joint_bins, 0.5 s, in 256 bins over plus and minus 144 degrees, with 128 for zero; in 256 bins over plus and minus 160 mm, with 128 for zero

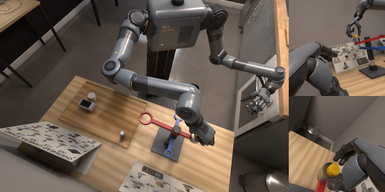R joints 68 44 -54 94 72 -66 13, 648 -22 318, -2 -2 -100, 68 74 -3, 44, tips 17 16 123, 26 77 124, 6 77 124, -13 40 65. L joints 7 19 39 95 94 -96 -43, 494 353 208, 15 -73 -67, -68 41 -60, 96, tips 17 13 122, 29 -106 123, 6 -107 125, -18 -107 121. Torso joints 745. Base. Camera 795 -292 976, -50 9 -86, 16 99 1

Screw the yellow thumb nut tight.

137 114 134 96 153 108 68 115 128 128 128 128 128 128 128 128 128 128 128 129 128 128 128 128 128 128 128 255 128 128 128 128 128 128 128 128 128 128 128 128 128 128 128 128
